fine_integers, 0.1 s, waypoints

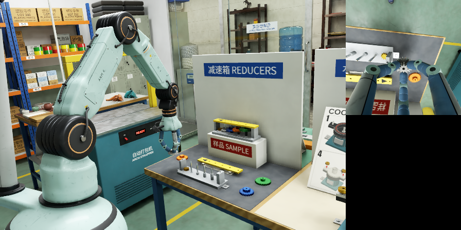R 474 -39 101, 0 0 -100, 68 74 0, 19, tips 0 -16 146, 15 9 146, -16 10 147. Base. Camera -543 -629 553, 84 48 -25, 47 -88 -9
47416,-3861,10144,11401,29262,66,1888,0,-1627,14642,1498,867,14622,-1600,975,14651,0,0,0

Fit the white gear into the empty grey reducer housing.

45936,-10556,10085,11305,29309,-2,485,0,-1299,14487,1152,720,14461,-1153,683,14425,-16,18,0
